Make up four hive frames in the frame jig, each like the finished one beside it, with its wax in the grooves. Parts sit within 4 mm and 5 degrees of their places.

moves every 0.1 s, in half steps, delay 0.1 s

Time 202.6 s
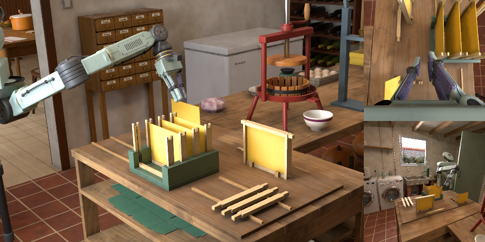C518 R494629728533585460421501438016e403596696

R512502622496500495500
R514494621
R514498619497498497500
R513506609497500497500
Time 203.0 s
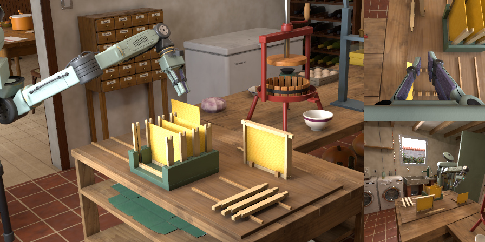C518 R497629754536583457422502438016e411597716

R509516589499500496500
R504526560
R501530525
R500528506
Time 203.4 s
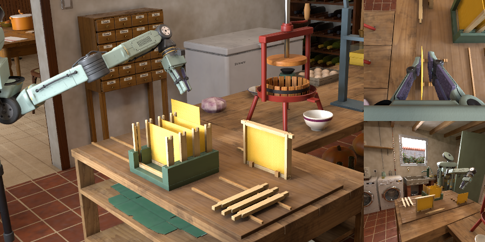C518 R499634771537582456421502438016e415600733

R499518498
R499508498
hold
hold
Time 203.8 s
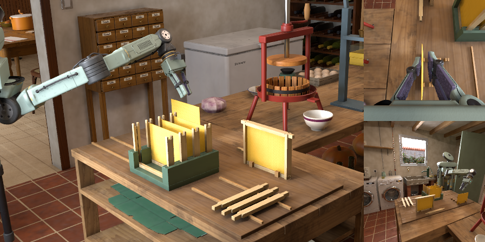C518 R499637771537582456422503438016e415601732

hold
R499508504
R499518509
R497534518
R497546524498500501500e510528512
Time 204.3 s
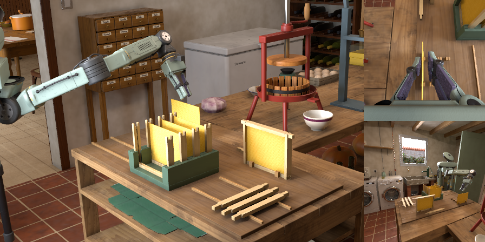C518 R499641772537582456422503438016e416603732

R498550520
R499548509
R499548502
R498544501
